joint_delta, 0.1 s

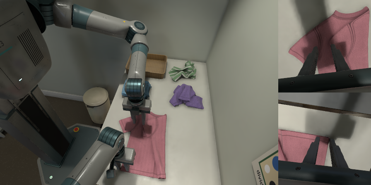R joints 62 40 -91 114 -121 81 -14, 511 -176 28, 7 0 -100, -100 -1 -7, 30. L joints 69 24 -97 105 64 -81 -5, 534 59 42, 6 1 -100, 100 1 6, 38. Torso joints 778. Base. Camera 634 -385 772, -15 66 -74, 98 21 -1

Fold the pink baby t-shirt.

L501492496450502526464500 B500500500
